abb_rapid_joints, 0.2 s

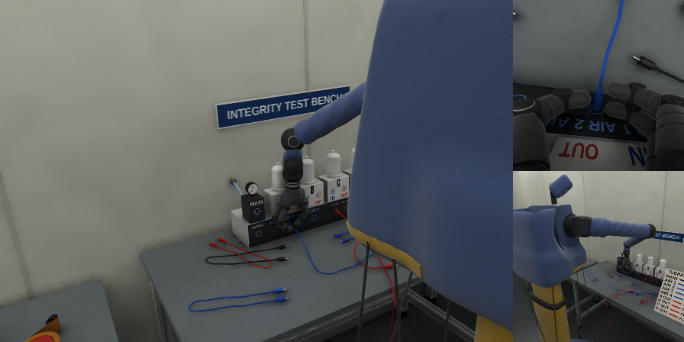R joints 80 32 -113 87 -59 -12 58, 799 -201 50, 8 -1 -100, 6 100 0, 20, tips 0 -22 158, 15 21 160, -15 21 160. Torso joints 934. Base. Camera -361 719 799, 79 -52 -32, -57 -82 -6
MoveAbsJ [80.0,32.1,-113.1,87.0,-58.6,-11.5,58.1], vmax, fine, tool0;
g_MoveTo 20.2;
Set_thumb [0.0,-22.0,158.3];
Set_index [15.2,20.7,160.1];
Set_middle [-15.2,20.7,159.8];
Set_torso [933.9];
Set_base [0.0,0.0,0.0];

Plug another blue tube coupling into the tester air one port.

MoveAbsJ [80.5,32.6,-112.9,88.2,-59.2,-11.6,58.4], vmax, fine, tool0;
g_MoveTo 23.9;
Set_thumb [0.0,-24.1,158.4];
Set_index [15.2,22.8,160.1];
Set_middle [-15.2,22.8,159.8];
Set_base [0.2,0.0,0.0];
